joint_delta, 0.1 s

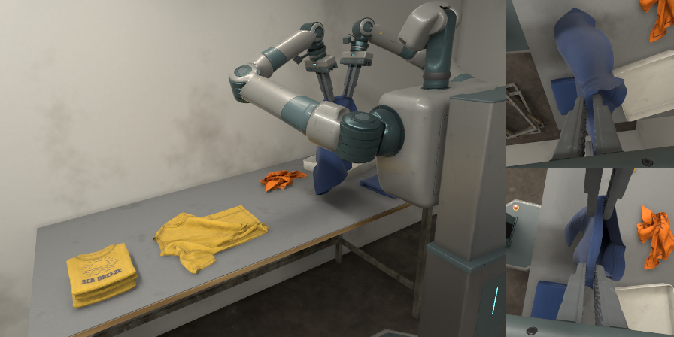R joints 105 35 -69 99 -64 100 -22, 548 -114 432, -3 30 -95, 100 8 0, 12. L joints 106 21 -70 98 110 -94 -2, 542 -19 431, 2 -31 -95, 100 8 0, 11. Torso joints 702. Base. Camera -599 823 665, 86 -37 -34, -42 -90 -8

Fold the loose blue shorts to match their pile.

R506452494484491483527494 L495548511517512481475495 B500500500
